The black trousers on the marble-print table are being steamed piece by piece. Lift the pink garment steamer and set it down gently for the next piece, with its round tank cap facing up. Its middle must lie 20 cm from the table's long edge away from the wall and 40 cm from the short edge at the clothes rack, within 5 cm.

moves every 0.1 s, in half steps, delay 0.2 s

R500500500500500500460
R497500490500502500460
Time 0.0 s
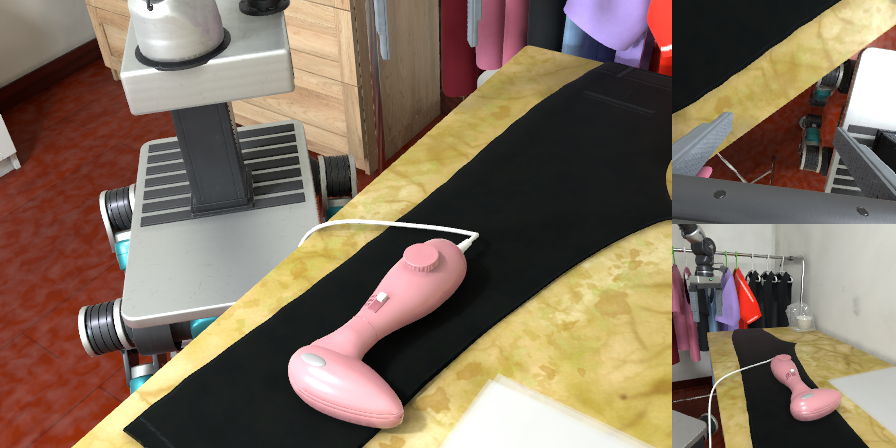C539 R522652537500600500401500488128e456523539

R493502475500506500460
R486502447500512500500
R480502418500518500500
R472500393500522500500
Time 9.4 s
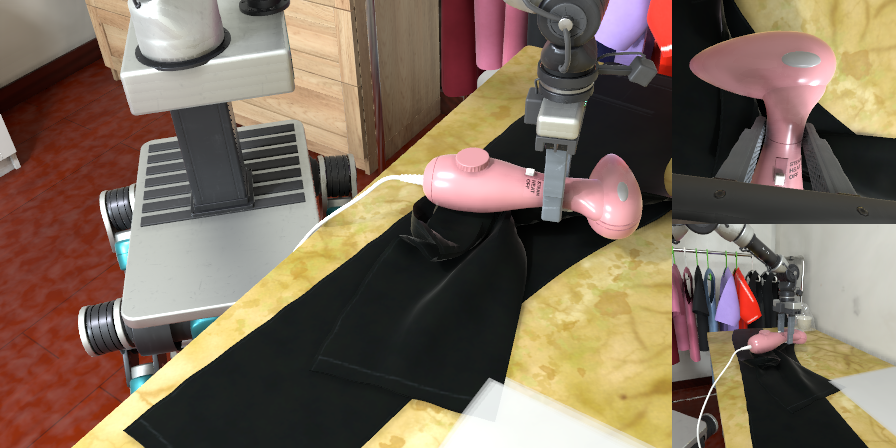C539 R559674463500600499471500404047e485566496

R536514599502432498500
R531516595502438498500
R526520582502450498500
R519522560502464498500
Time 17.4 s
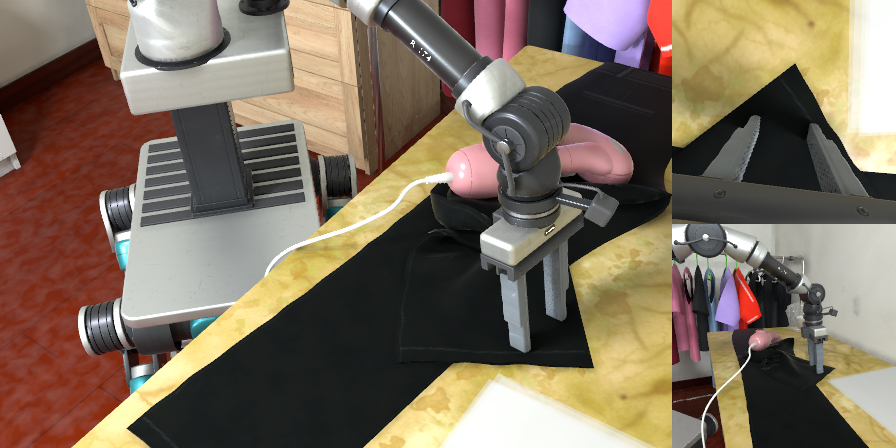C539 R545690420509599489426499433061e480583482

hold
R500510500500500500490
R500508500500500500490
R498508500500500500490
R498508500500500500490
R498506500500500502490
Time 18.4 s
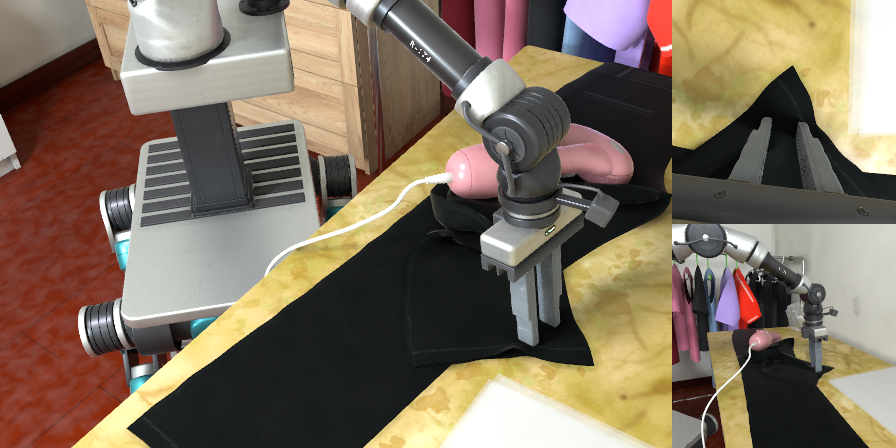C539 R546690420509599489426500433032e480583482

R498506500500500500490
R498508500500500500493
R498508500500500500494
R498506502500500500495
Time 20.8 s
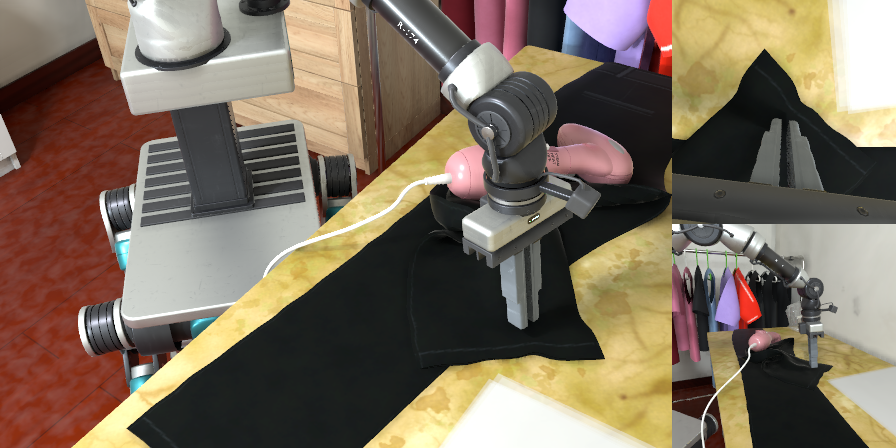C539 R541685421507599490418500442019e478576483

R509512495502542502537
R507516495502538502500
R506516497500526500500
R500516500
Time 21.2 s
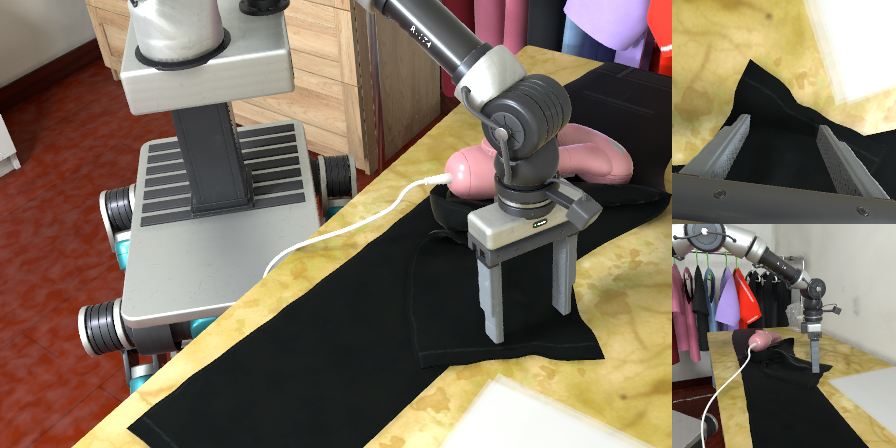C539 R542686420504599490407500462086e481580484

R500512500
hold
hold
hold
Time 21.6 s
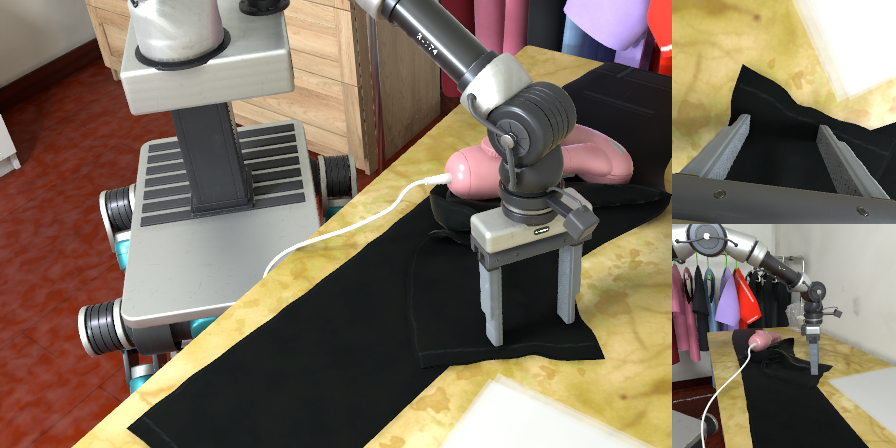C539 R543689420503599490404500470086e483582484

hold
R500506500
R500510500
R500514500
R500512500
R500512500
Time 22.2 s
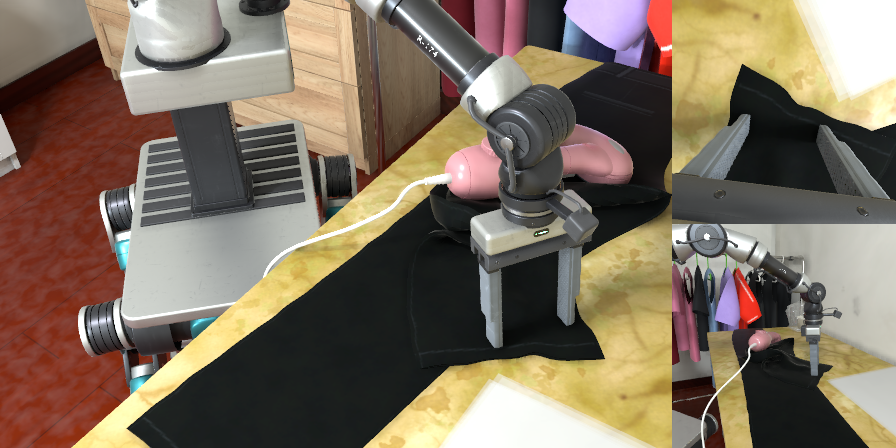C539 R543690420503599489405500470086e483583484

hold
hold
R500510500502500500490
R500508500502500500490
R500508500500500500490
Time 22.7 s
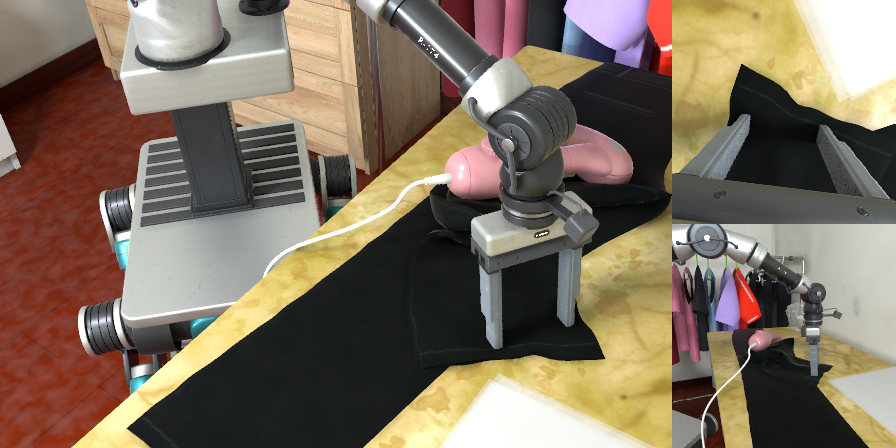C539 R543690420503599489404500470086e483584484

R500508502500500498490
R500508502500500498490
R500508502500500498490
R502508502500500500490
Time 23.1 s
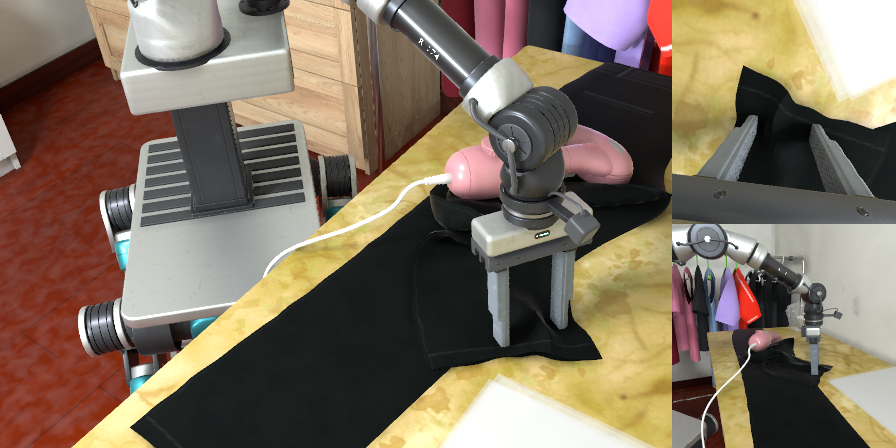C539 R543690420503599490404499470067e483584484

R502506500500500500490
R502508500502500500490
R500508500502500500490
R500508500500500500490
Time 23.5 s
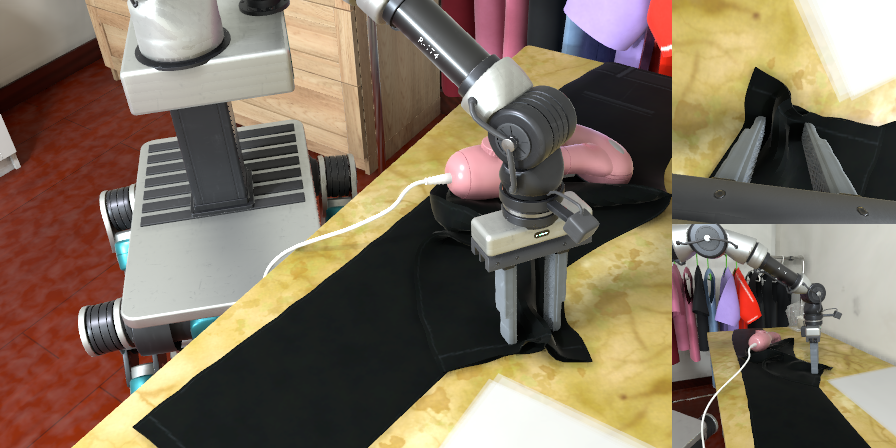C539 R543690420503599489404500470047e483584484

R498506500500500500490
R498506500500500500490
R498508500500500500490
R498508500500500500490
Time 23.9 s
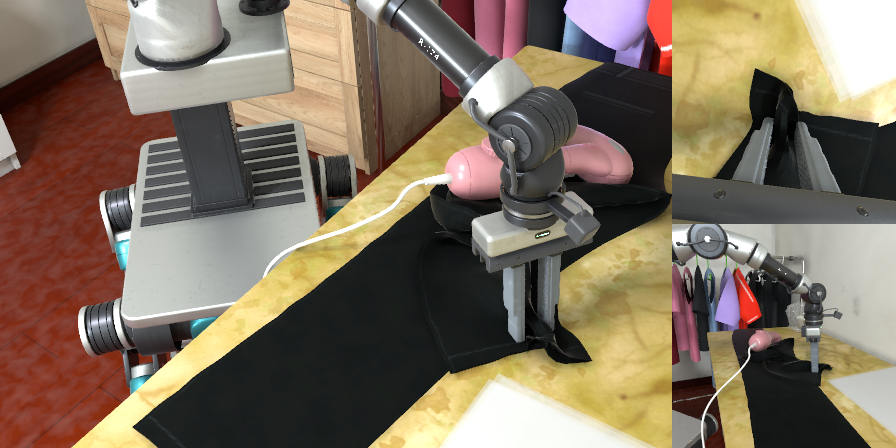C539 R543690420503599490405500470028e483584484

R500508500500500500491
R500508500500500500491
R498506500500500500493
R498508500500500500493
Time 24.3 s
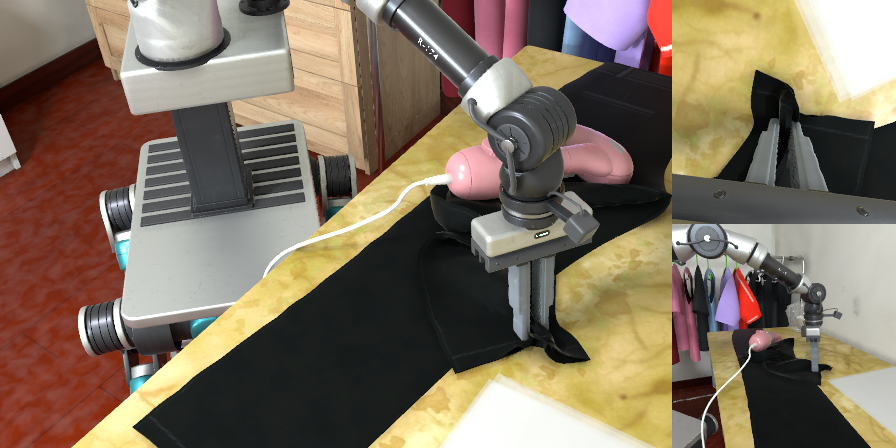C539 R543690420503599490405500470014e483584484

R498508500
hold
hold
R498508500500500502490
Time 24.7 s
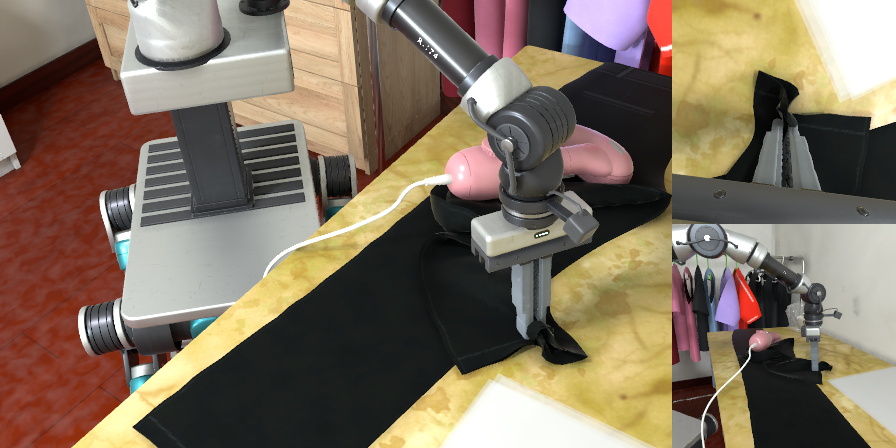C539 R543690420504599490404500470006e483584484

hold
hold
hold
hold
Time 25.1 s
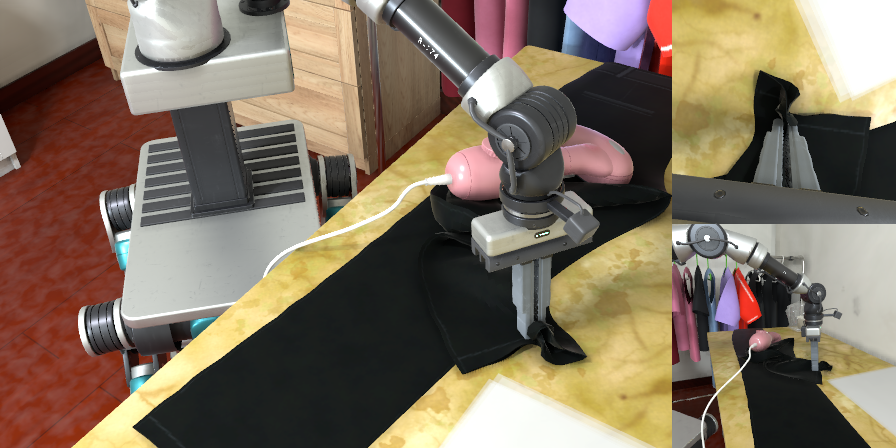C539 R543690420503599490404500470005e483584484

hold
R492494503502506500500
R483482506502512500500
R461468511504522500500
R442460517504530500500
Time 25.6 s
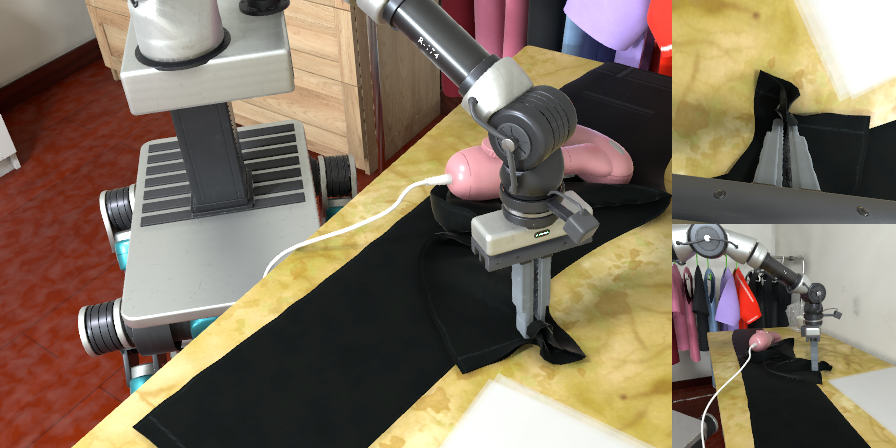C539 R542690420503599490404500472005e483584484

R422464521506534499500
R408474523506536499500
R404486523506536499500
R402494521506536501500
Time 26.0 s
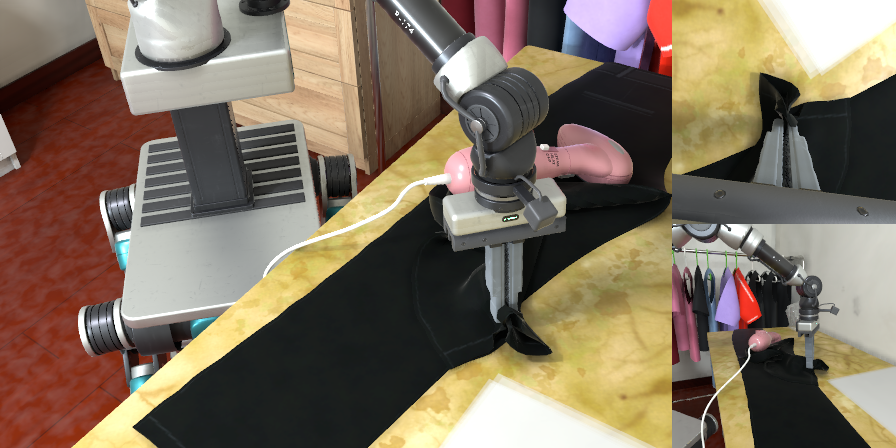C539 R533684423502600492401501488005e479573485

R403502517506536501500
R405506513506538501500
R412510504506538501500
R423510497506538501500
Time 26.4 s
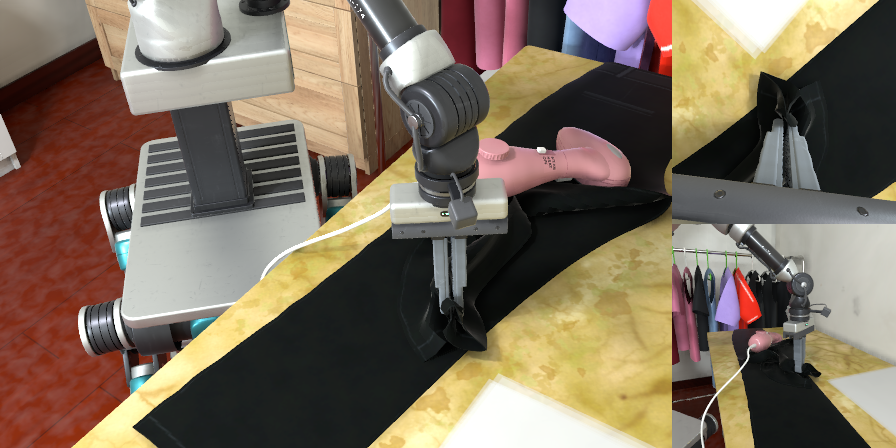C539 R517683426501600495400501508005e472562486

R437510491506536501500
R450508488506536499500
R460508484504530500500
R468508484504524502500
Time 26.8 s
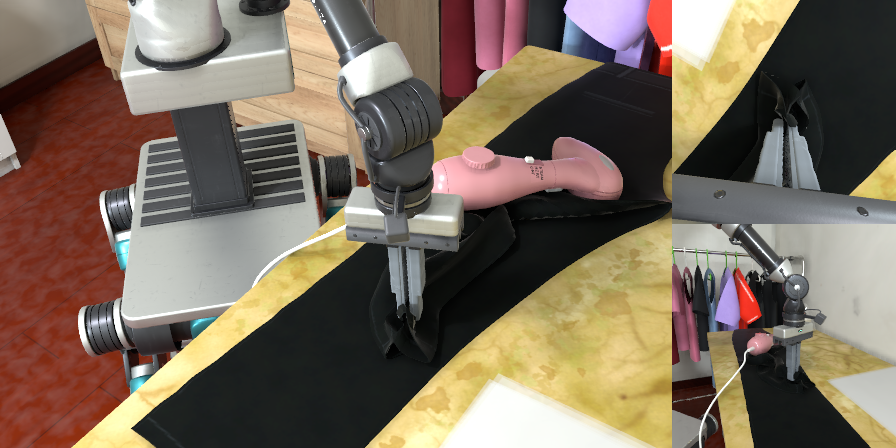C539 R505684426500600498404501529005e468558485

R478508484502514502500
hold
hold
hold
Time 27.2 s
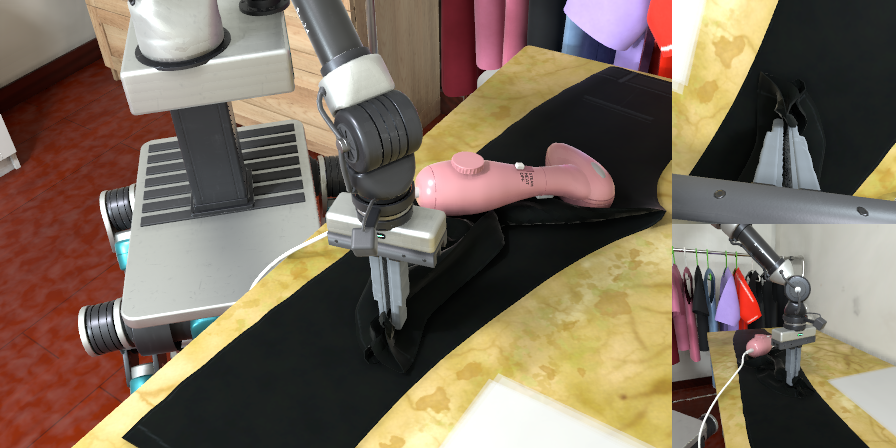C539 R500685424500600500409500542005e466559484

R496504498
R500500500500500500500
hold
hold
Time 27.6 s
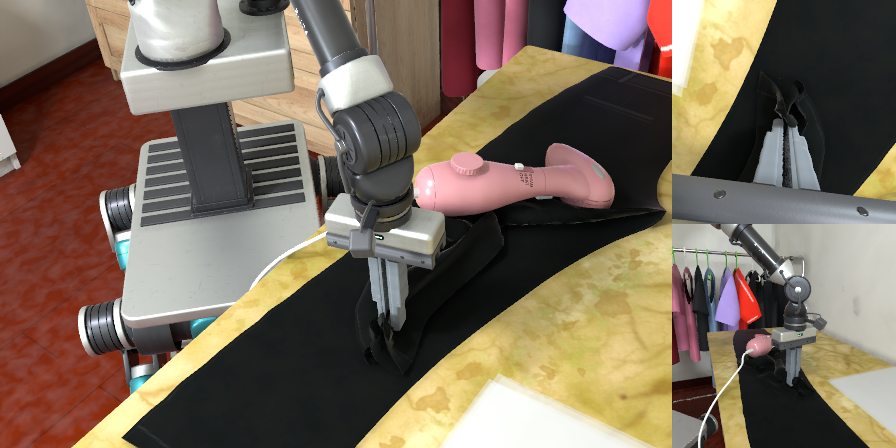C539 R500685424500600500409500542005e466559483

hold
R500500500500500500500
hold
hold
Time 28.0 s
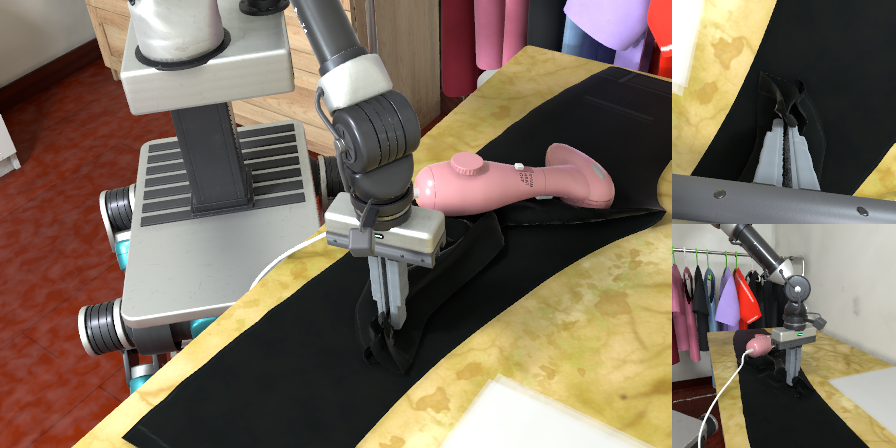C539 R500685424501600500409500542005e466559483

hold
R500502498500500500540
R500502498500500500540
R502502498500500500540
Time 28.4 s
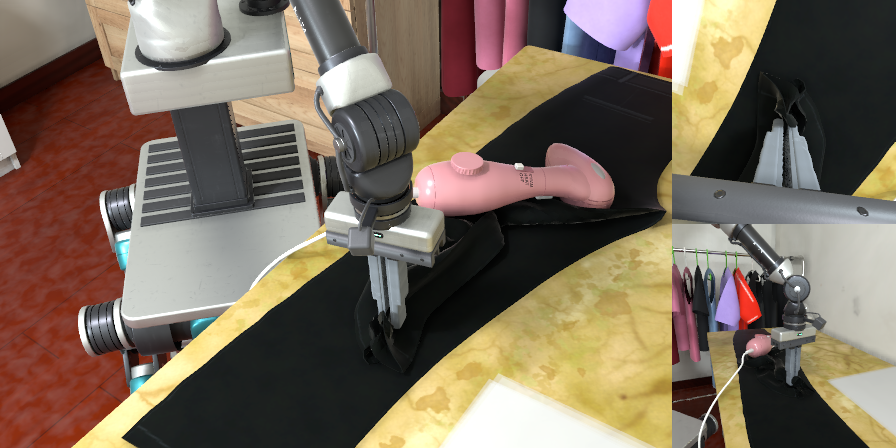C539 R500685424501600500409501542009e465559484

R502500500500500500539
hold
hold
hold
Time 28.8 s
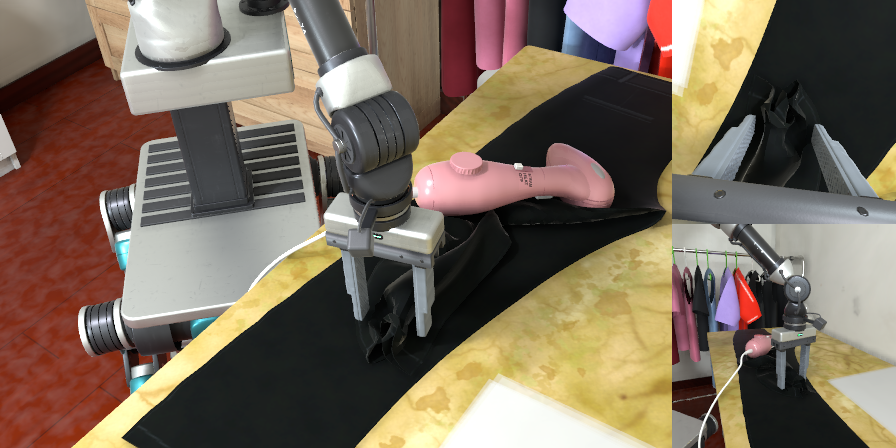C539 R500685424501600500409501543080e465559483

R500500498
R497498494500500502500
R497486494
R502468498
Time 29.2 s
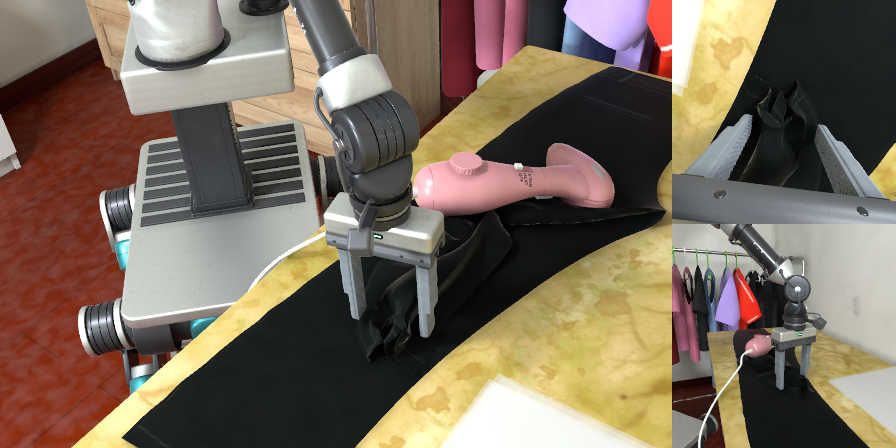C539 R500685424501600500409501543081e465559483

R508442503
R513418507
R514410513
R518412516
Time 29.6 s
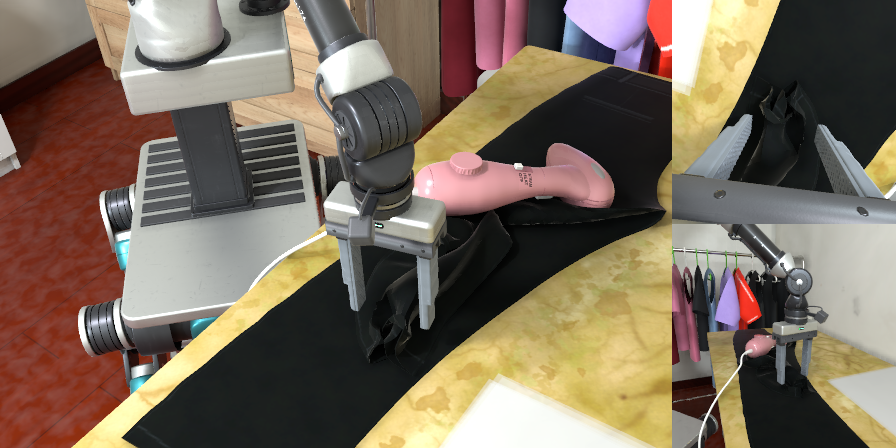C539 R500679423500600500410500543081e465557485

R514436517
R509464511
hold
hold
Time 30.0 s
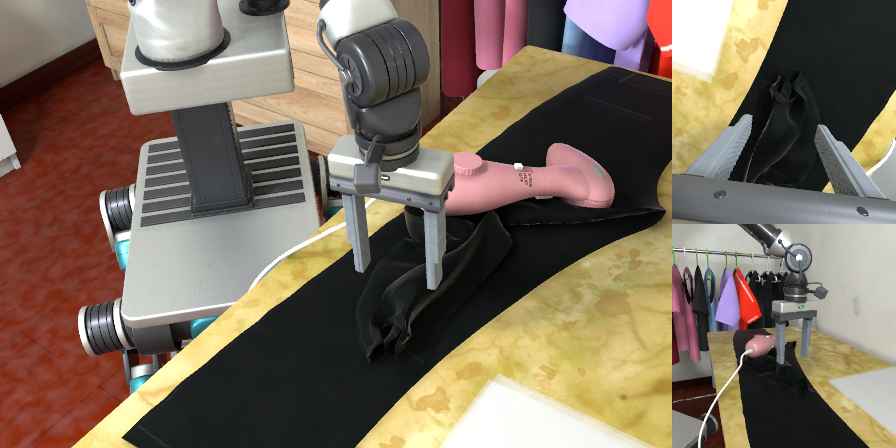C539 R503666426500600500409500543081e464550490

hold
R509488507500506500500
R520478516500514500500
R540462534498524500500
R556452548500532500500
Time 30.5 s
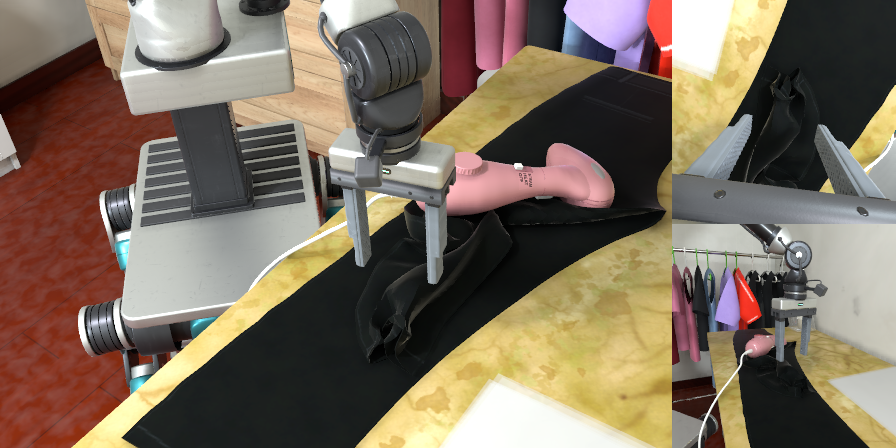C539 R503665426500600501410500543081e464549491

R574450566500538500500
R585452577500540500500
R592460586500542500500
R593464590500542500500
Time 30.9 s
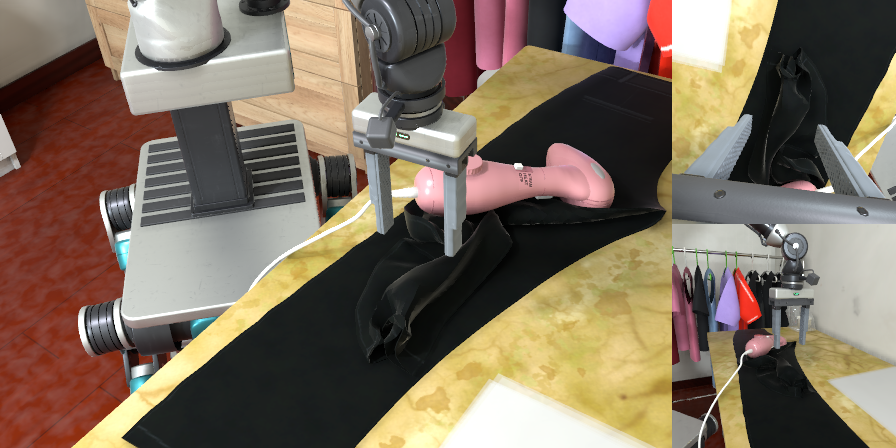C539 R511657433500600500418500557081e467545497

R589472592500542500500
R592476596500542500500
R592484596500540500500
R593490594500540500500
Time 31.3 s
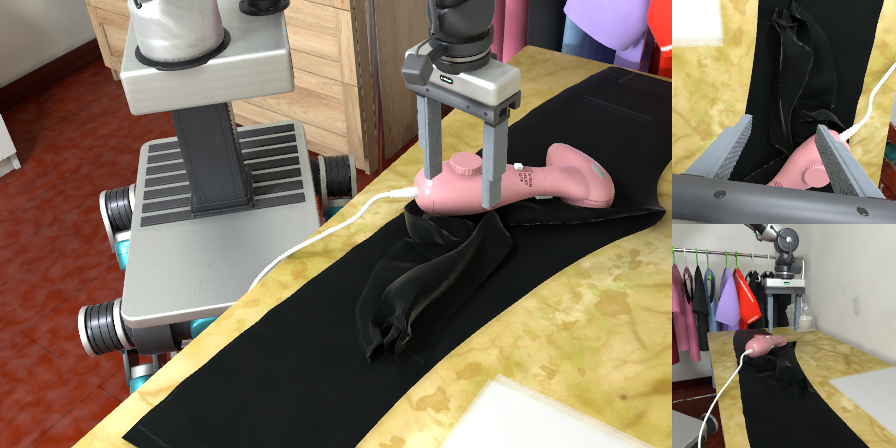C539 R526651448500600500434500575081e473542507

R593502588500540500500
R590510582500542500500
R579516573500542500500
R568518565500540500500
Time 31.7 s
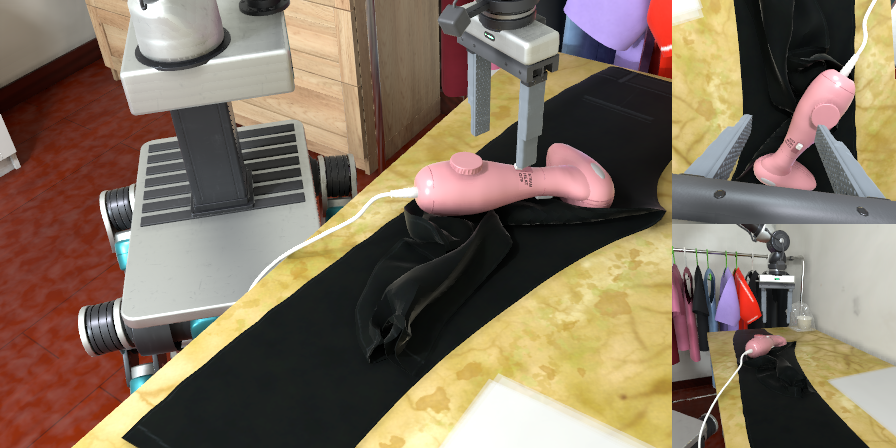C539 R541649464500600500453500588081e479543516

R550518549500534500500
R536516534500526500500
R522510520500516500500
R511504509500508498500
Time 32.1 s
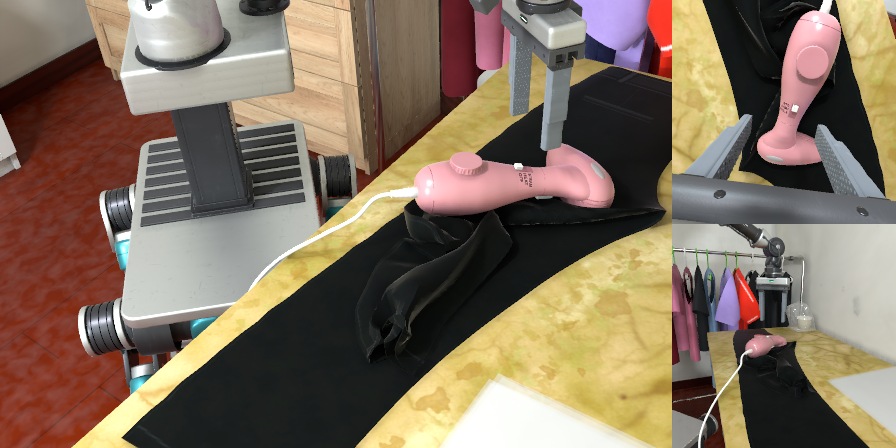C539 R552652476499600500475500597081e486547522

hold
R500500500
hold
hold
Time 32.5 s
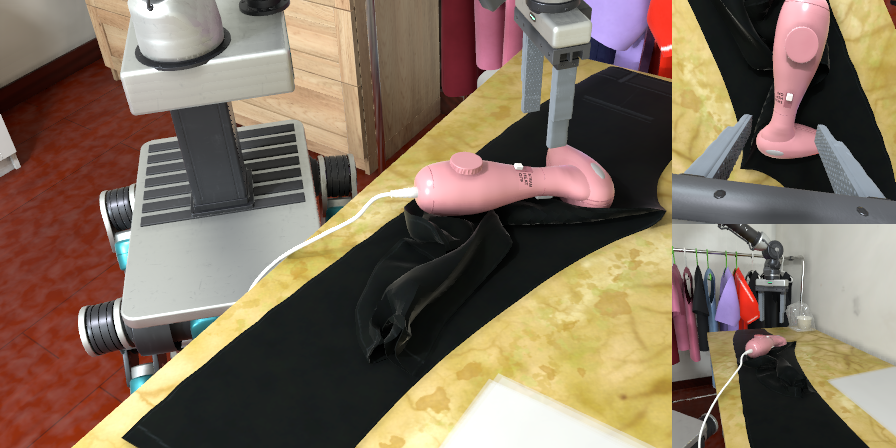C539 R555653478500600500482500598081e488548524

R500514500
R498530502502502500500
R498556502502504502500
R498574500
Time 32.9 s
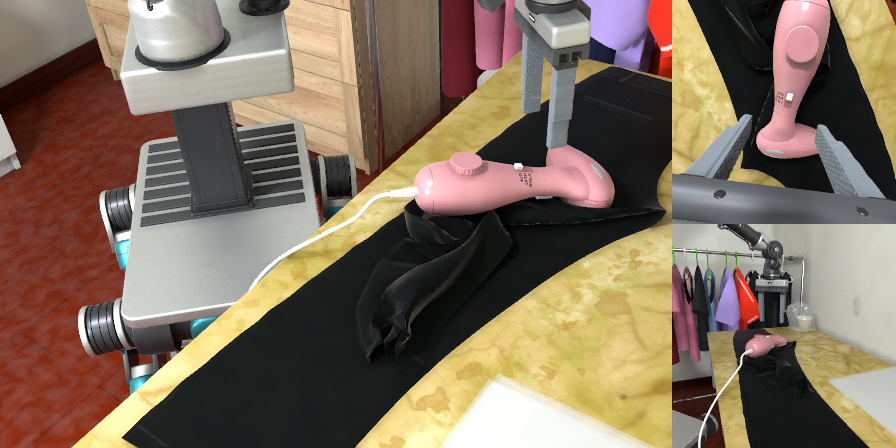C539 R555654478500600500482500598081e488548524

R502586500500506500500
R502590502500506500500
R502584502
R502576502500504500500
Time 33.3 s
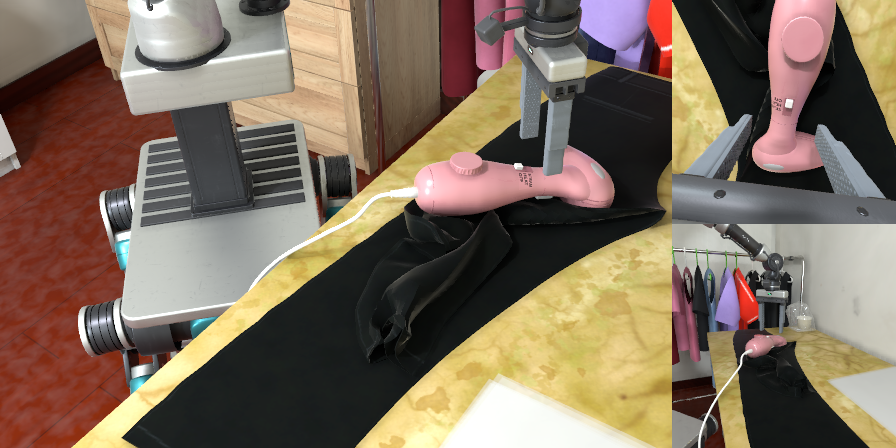C539 R555666479499600500485499599081e491552522

R498562500
R496548500
R496536500
R498530500
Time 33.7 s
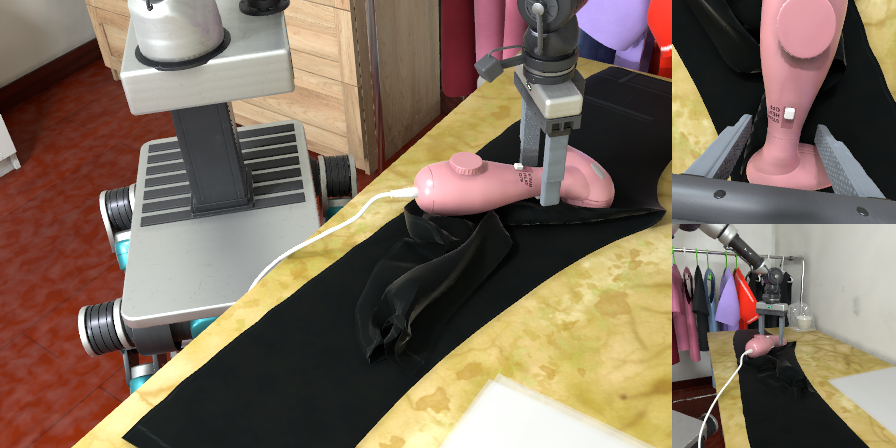C539 R555678479499600501487499599081e495558521

R500520500
hold
R500502500
hold
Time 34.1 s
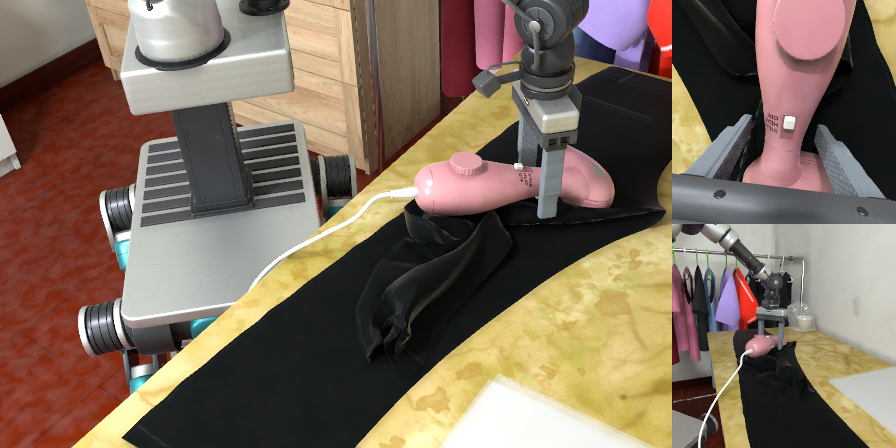C539 R555683479499600501487499599081e496561520

hold
R500500500500500500460
R500500500500500500460
R500500500500500500460
R500500500500500500460
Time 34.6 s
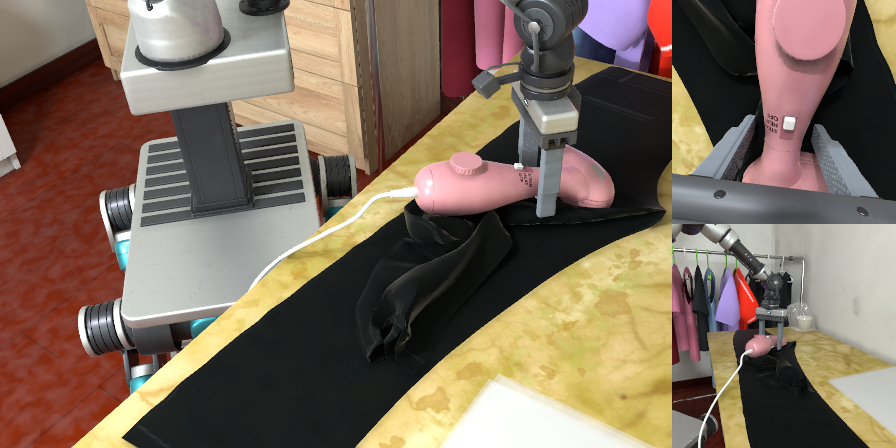C539 R555683479499600501487499599061e496561520

R500500500500500500490
R500500500500500500490
R500496500500500500490
R502490500
R504480502
